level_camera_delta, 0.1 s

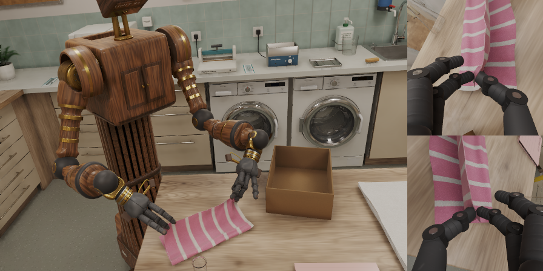R -193 751 826, 72 67 -17, 36 -57 -74, 0, tips 0 -7 143, 23 36 147, 0 9 146, -23 104 128. L 48 752 944, -44 59 -68, -36 57 74, 0, tips 0 8 144, 23 -25 147, 0 -9 145, -23 -103 128. Camera 827, -4 47 88, 100 9 0

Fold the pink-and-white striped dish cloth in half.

R493520513500500500500t500502499i500500500m500493497r500499501 L494520512500500500500t500496499i500500500m500506498r500500500
